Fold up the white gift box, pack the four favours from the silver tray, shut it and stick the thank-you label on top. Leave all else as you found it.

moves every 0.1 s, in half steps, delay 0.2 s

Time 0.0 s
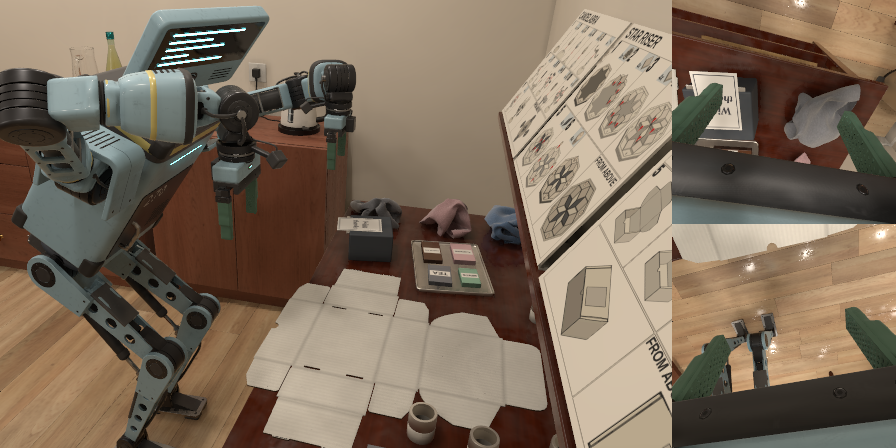C526 R458617477500600500479500402110e385559451 L503623591500600500521500598110e476592660

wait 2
R498500496
R495500491501502498500
R492498485
R488498480503504497500
R486500476503506497500e474506491
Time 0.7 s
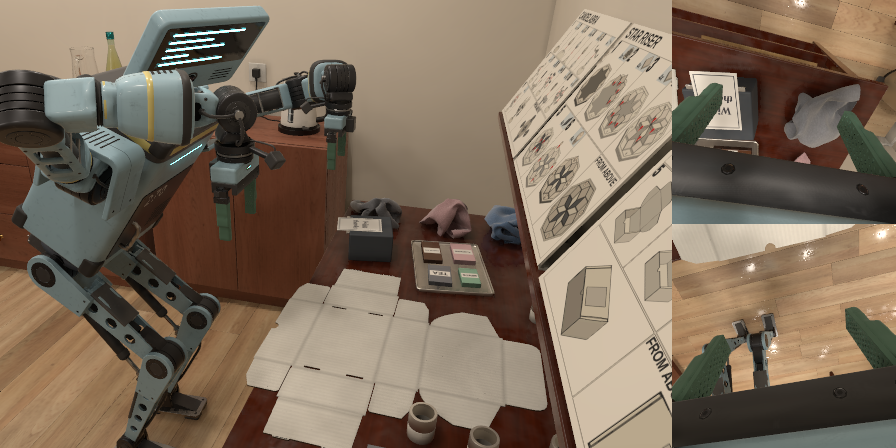C526 R458617476500600500478500402110e384559450 L503623591500600500521500598110e476592660

R483502470503506497500
R482502469504504495500e465514486
R477504465505506494500
R474506465505506494500e457526480
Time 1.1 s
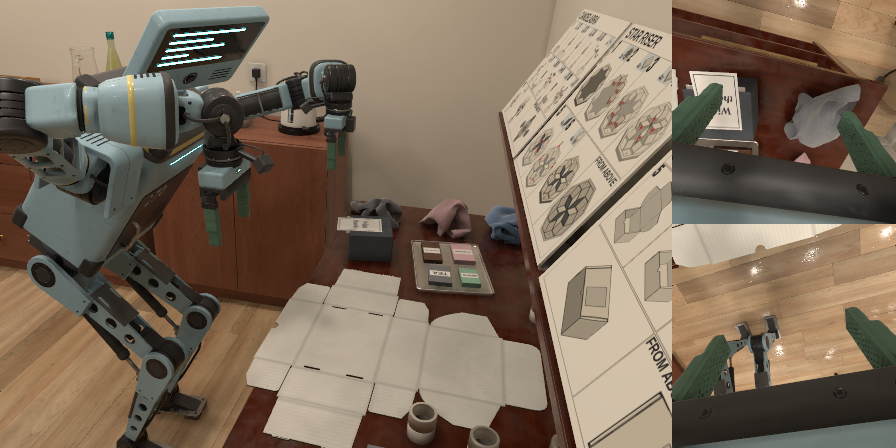C526 R455617471503600502475502403110e379561448 L503623591500600500521500598110e476592660

R473512464507506495500
R473516467509504495500e455536478
R472520471511504493500
R475524477512502492500e457550480
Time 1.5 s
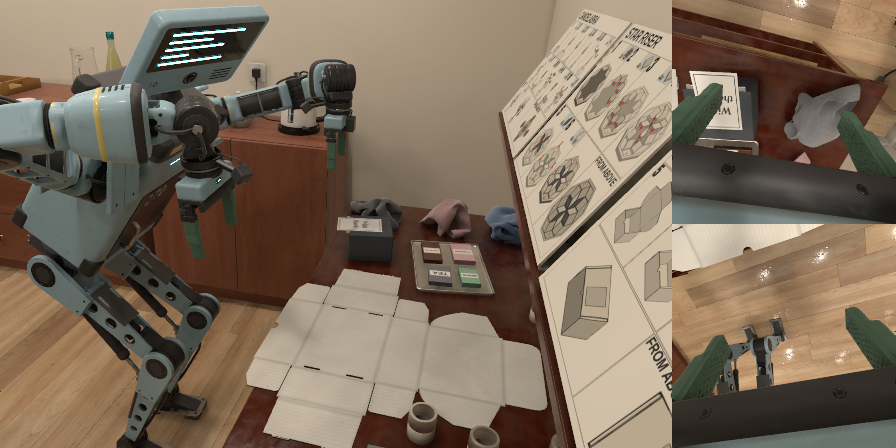C526 R449619463508599507470509405110e370567443 L503623591500600500521500598110e476592660

R477530481514500493500
R481534489514498493500e468562479
R486538498515496492500e473566480
R491542508515494492500
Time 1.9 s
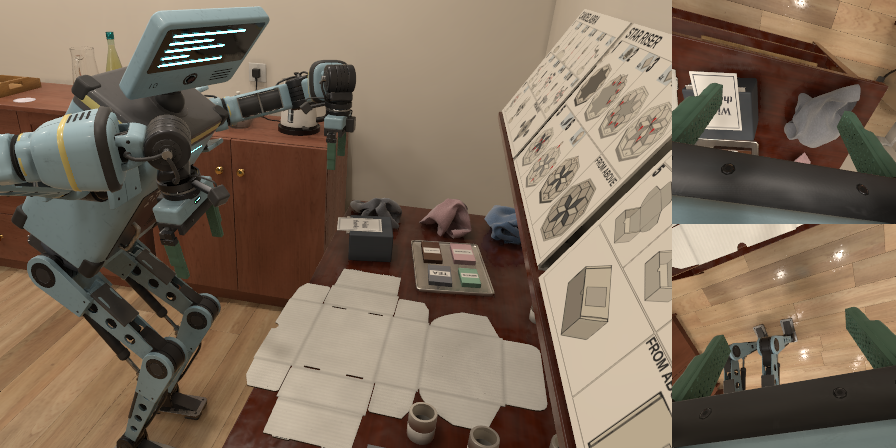C526 R444624458513598517470520407110e361579438 L503623591500600500521500598110e476592660

R499542517516490493500
R507542526516488493500
R512542536515484492500e513580487
R518540547513482490500e523586488
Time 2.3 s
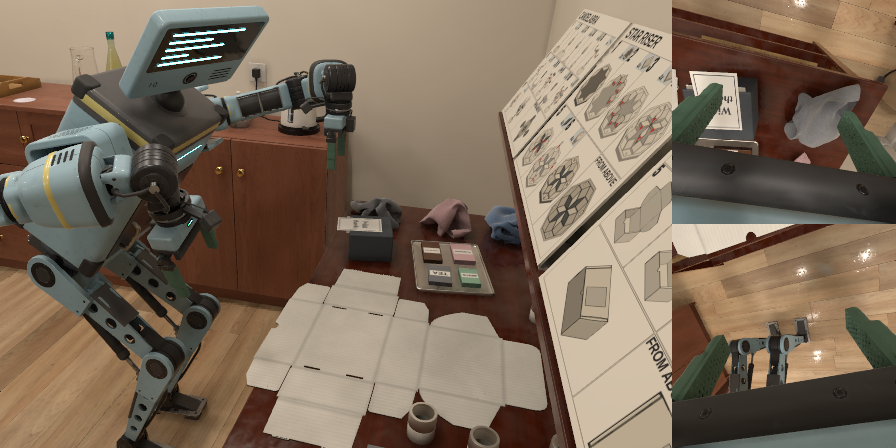C526 R443633460518594529478533408110e357595434 L503623591500600500521500598110e476592660

R525534555513480490500e538582492
R530528564512476492500e545570496
R534524575511472491500e562566500
R536516582506470490500e570556504
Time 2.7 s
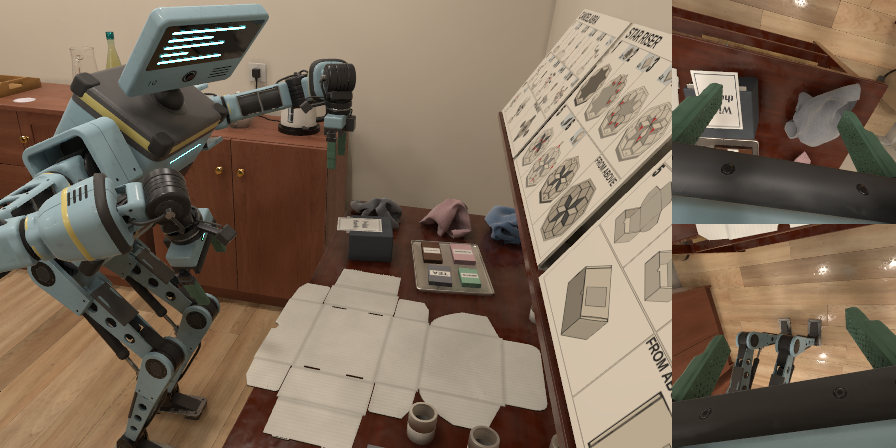C526 R446640469520590540490542410110e362611432 L503623591500600500521500598110e476591660

R535512589505466488500e576548509
R531504594500464487500e583534512
R529500597497464487500e588524516
R526494597495462488500e591512522
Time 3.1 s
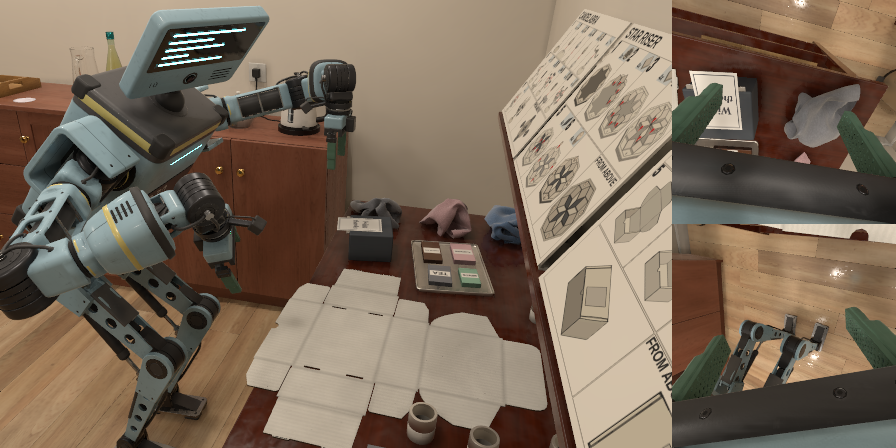C526 R453644486516586549515547413110e377624433 L503623591500600500521500598110e476592660

R521490596493462486500e593500526
R515490594489462485500e591490529
R510490591486462486500e590480533
R505486588482462485500e586468538
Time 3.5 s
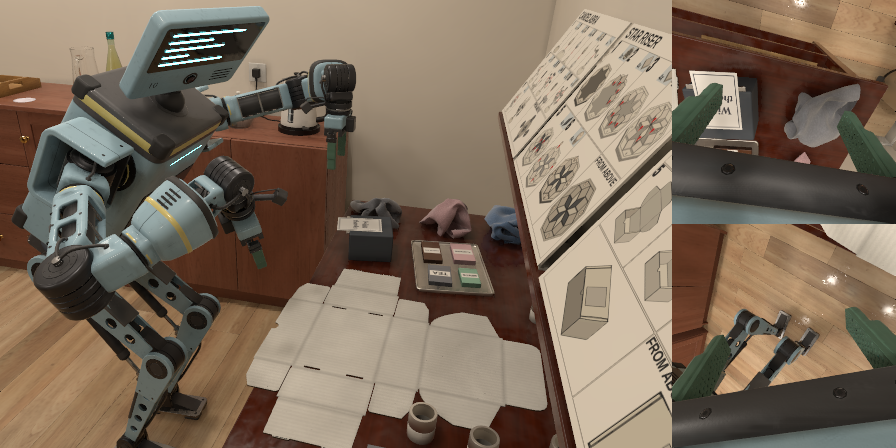C526 R459643510509587548546539420110e397627437 L503623591500600500521500598110e476592660

R499490580479464485500e579462540
R498492571479466485500e572456539
R494494563479468485500e565454541
R492494556476470485500e561448543
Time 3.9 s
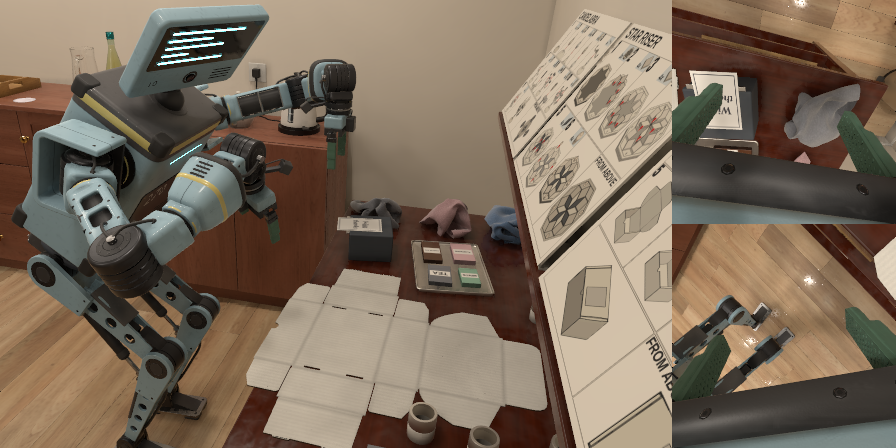C526 R460641528507592538570522432110e415621445 L503623591500600500521500598110e476591660

R493496549476472485500e552444544
R492500540477474486500e544446544
R493500533477476486500e537446544
R493502528476478488500e532450543
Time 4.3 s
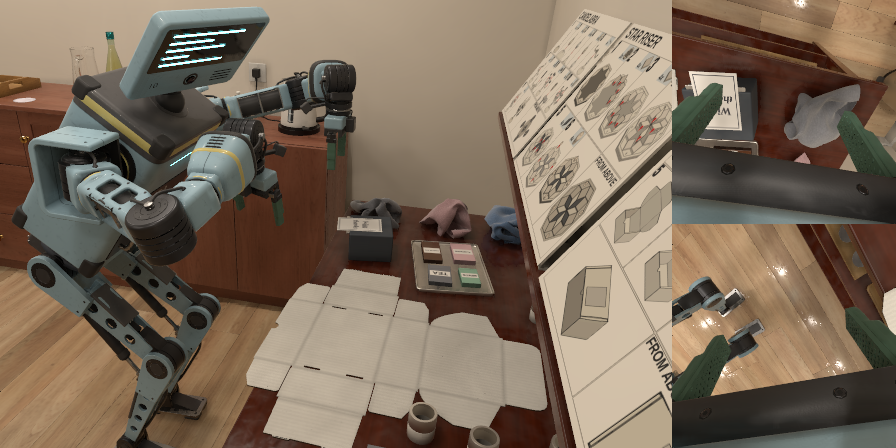C526 R458640540511597523585503447110e429610455 L503623591500600500521500598110e476592659

R495500522476480488500e528452542
R496502517479484488500e520454535
R495504512482486490500e514460530
R498500509484488492500
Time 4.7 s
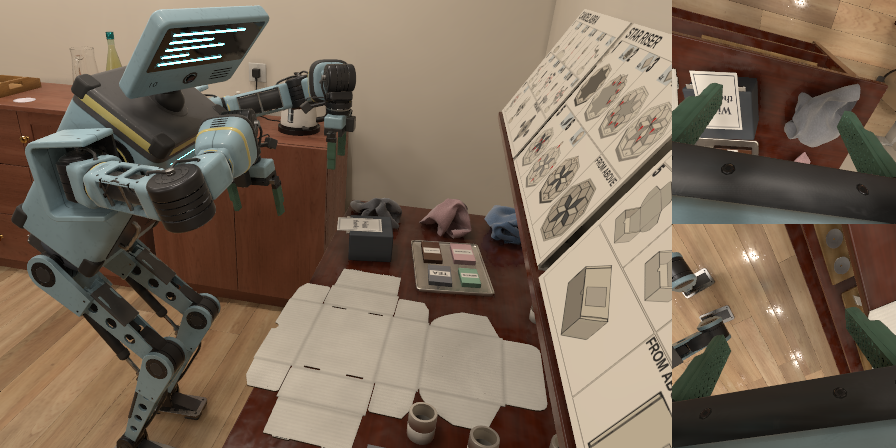C526 R457640545517598509591488461110e436599464 L503623591500600500521500598110e476592660

R498502506485490493500e509470526
R499500504488492495500
R499500502491494495500e503478515
R499502502493496496500
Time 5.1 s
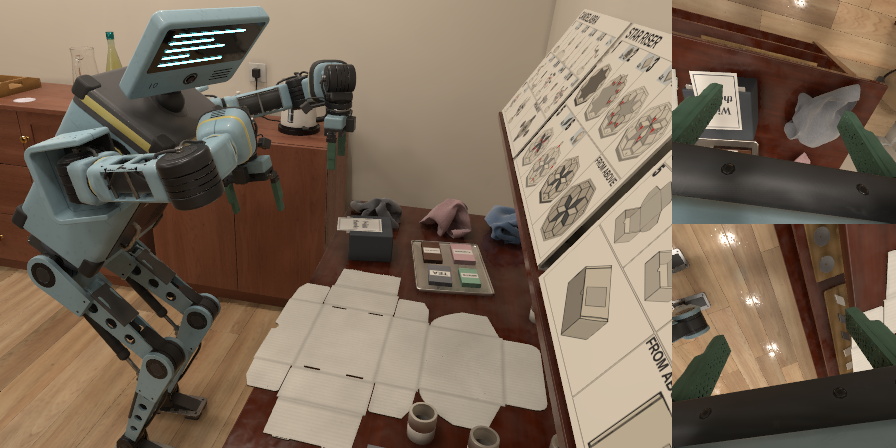C526 R456641547524597498593477472110e438591470 L503623591500600500521500598110e476592660

hold
hold
hold
hold
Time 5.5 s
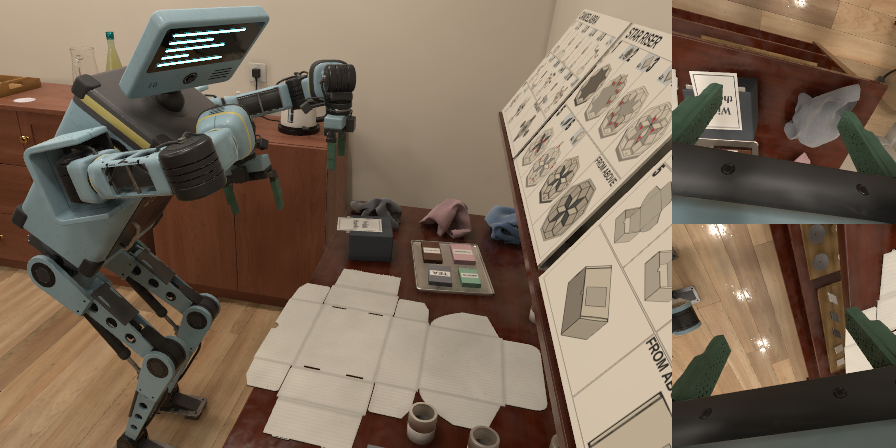C526 R456641547526597494593474476110e439588473 L503623591500600500521500598110e476592660

B501498500
B502494500
B504490500
B506486500
B507482500
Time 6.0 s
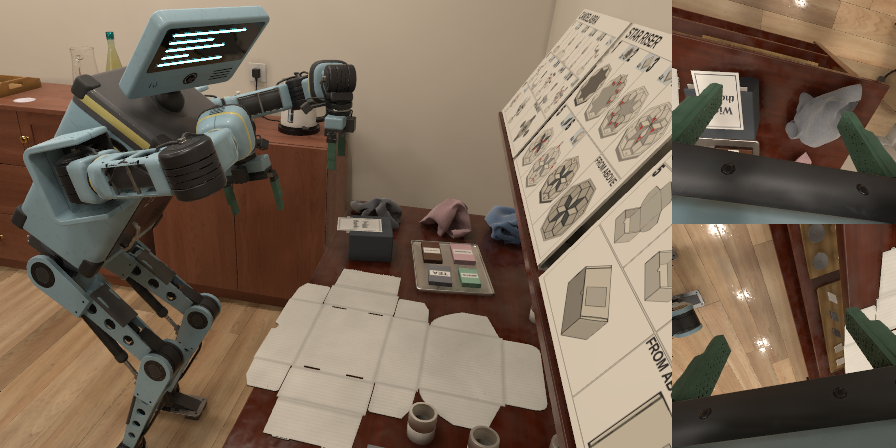C526 R456641546526597494593474476110e439588472 L503623590500600500521500598110e476592659

B509478500
B510475500
B511472500
B512469500
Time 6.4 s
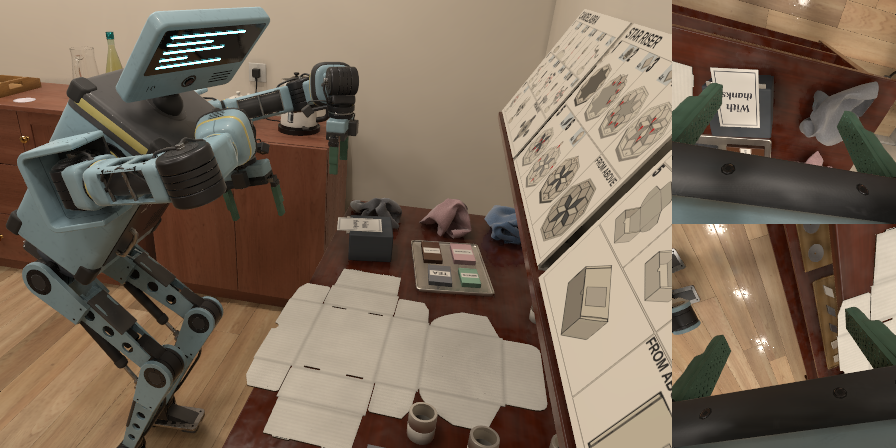C526 R458641537526597494593474476110e441588464 L505623581500600500521500598110e478592651

B513467500
B514465500
B515463500
B516462500
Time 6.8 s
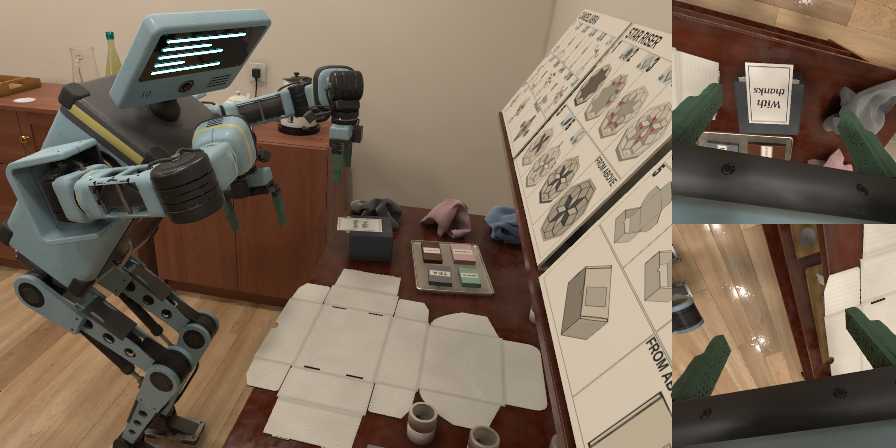C526 R460641522525597494593474476110e443588450 L507623566500600500521500598110e480592637

B516461500
B515461500
B515462500
B515463500
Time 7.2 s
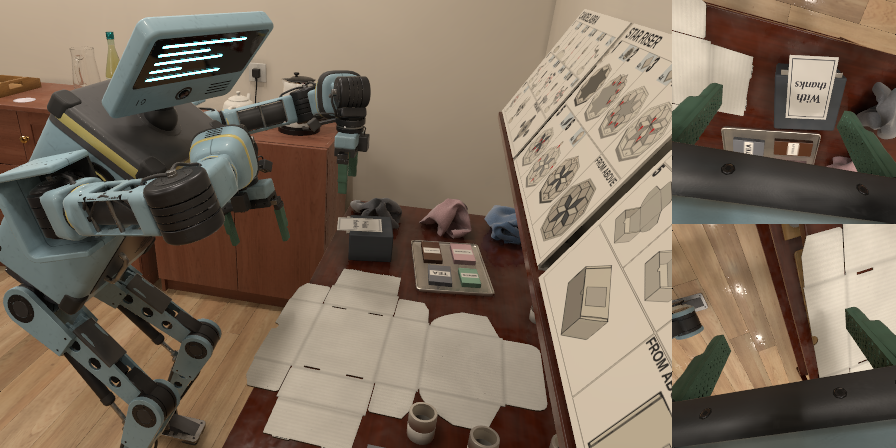C526 R463641505525597494593474476110e446588432 L510623549500600500521500598110e483592619

B515464500
B514465499
B513468499
B512470500
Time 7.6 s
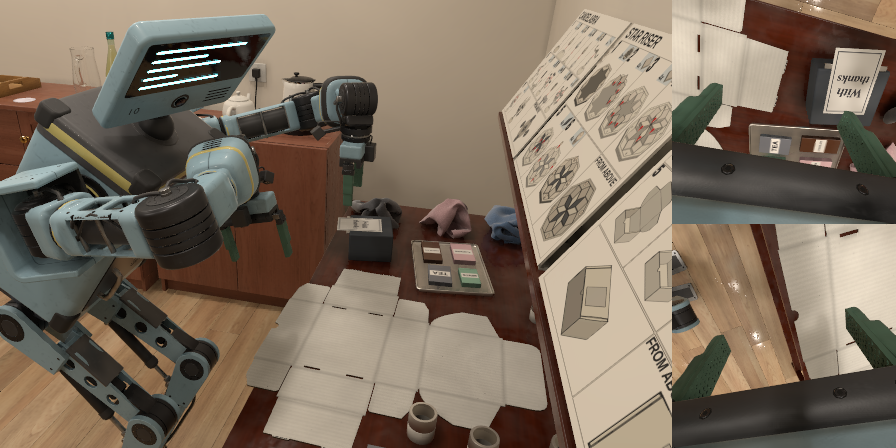C526 R466641488525597494593474476110e449588415 L513623532500600500521500598110e486592602

B511473501
B510476500
B508479500
B506483500
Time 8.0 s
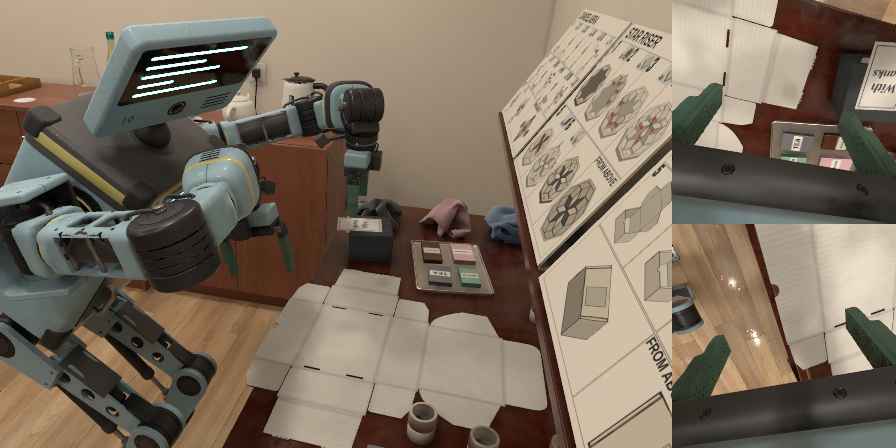C526 R468641474525597494593474476110e451588401 L515623518500600500521500598110e488592588

B505487500
B504491500
hold
hold
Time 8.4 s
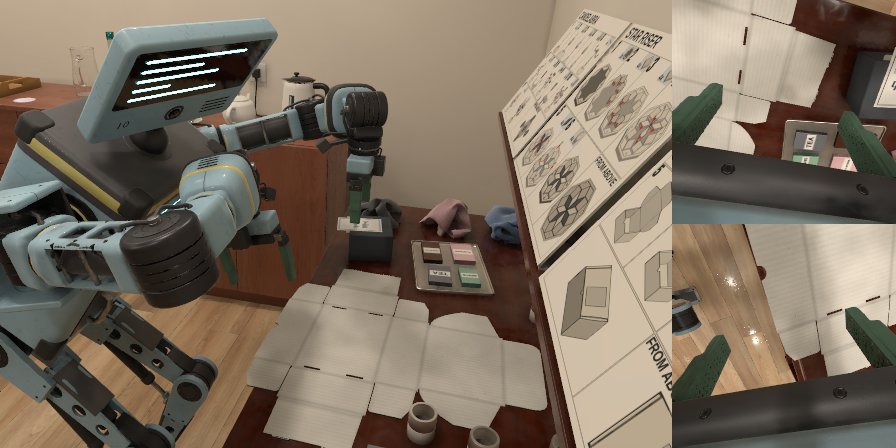C526 R469641467525597494593474476110e452588393 L516623511500600500521500598110e489592580

hold
hold
hold
hold
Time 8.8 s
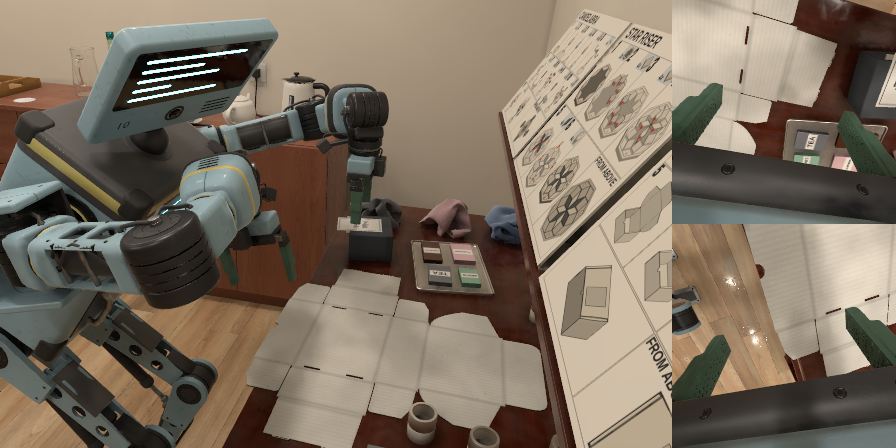C526 R470641467526597494593474476110e453588392 L516623511500600500521500598110e490592579

hold
hold
R500506500500500497460 L501506496499492502460
R501512498498500493460 L502514491497486503460e500496497
R501516498498500493460 L502518486498484506460e498488496
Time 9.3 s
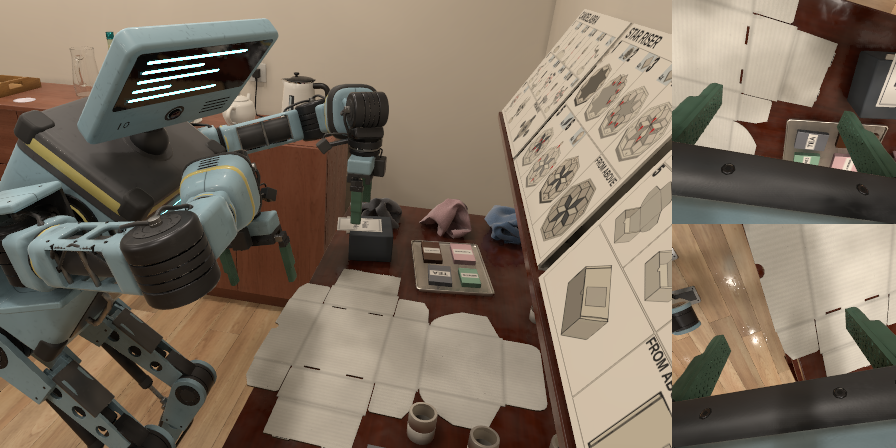C526 R470641466525597494593474476110e453588392 L517623511500600500521500598110e490592579

R501516498498500493460 L500514484498482506460
R501516498498500493469 L502514486496480505500
R498518499496500492500 L502520486496480505500
R500518500498500490500 L502520486496480505500
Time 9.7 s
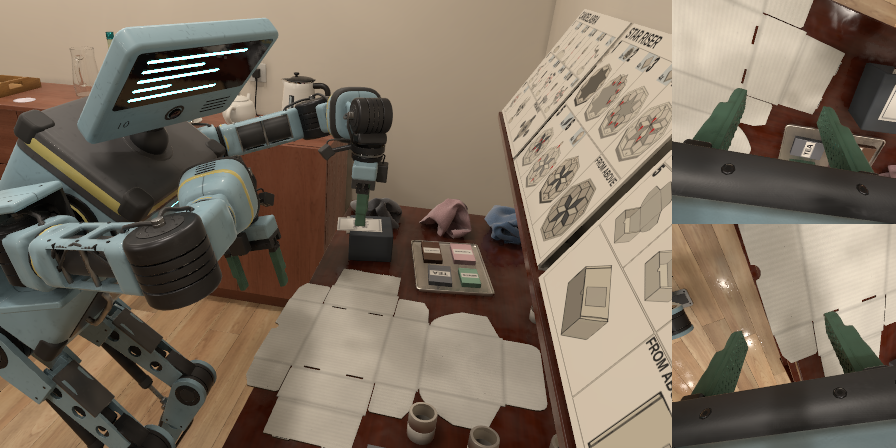C526 R470644466530595493592469476067e453589392 L517626508497600498510502600061e490591578

R500520500498500490500 L503520484496480505500
R500520500498500490500 L504520483495480506500
R500520500498500490500 L504522483496478507500
R498522499498500490500 L504522483496476507500
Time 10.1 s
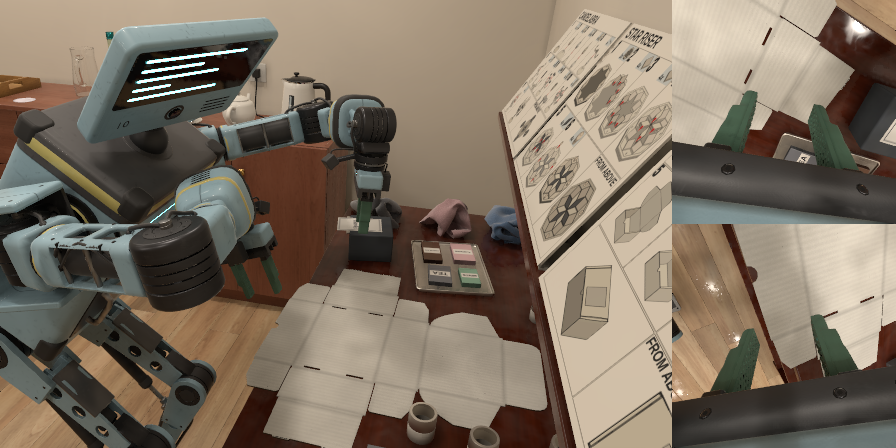C526 R470648466536593491590463476050e454590394 L517630505494600495494505600050e491593577

R498524499498500490500 L503522481495474506500
R500524500496500489500 L501524480495474506500
R500522500496500489500 L502524478496474507500
R500522497496500489500 L502526478496472507500
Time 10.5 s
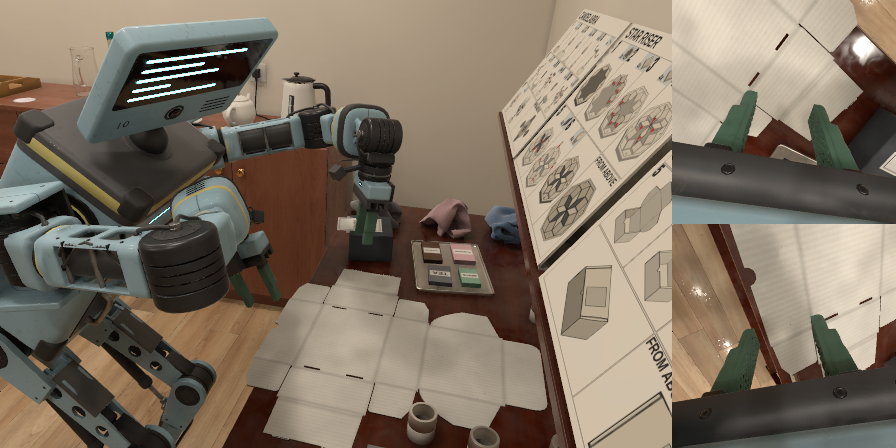C526 R470652466542590490587457477050e456592395 L518634501490599491479507598050e492596575

R501524496497500487500 L501528477494470508500e503510497
R500526497496500486500 L504530477494470508500
R498526499495500488500e512510520 L506528477494470508500e504526495
R498526499496500489500 L508530475495468509500
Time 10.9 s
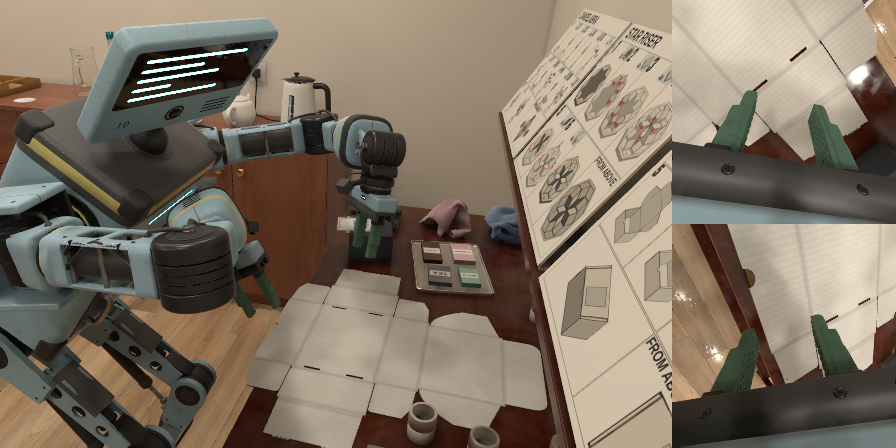C526 R470658466550586488583449478050e458595398 L518640497487598486459508591050e492599573

R501526498497500487500 L508530475495468509500
R501524498498500490500 L508530475494468508500
R501520498498500493500 L505528478494470508500
R504516498499500494500 L505526478495470509500
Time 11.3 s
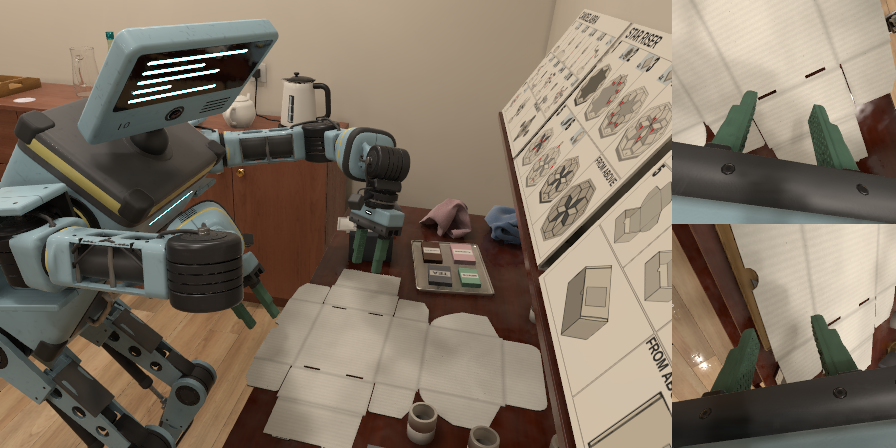C526 R470663465557580485578441480050e460598402 L520646492485597478438508578050e493604572

R505516497498500496500 L505526475495470509500
R507514498 L505526475495470506500
R508512499 L504526477495470506500
R507508498 L504524477494470508500
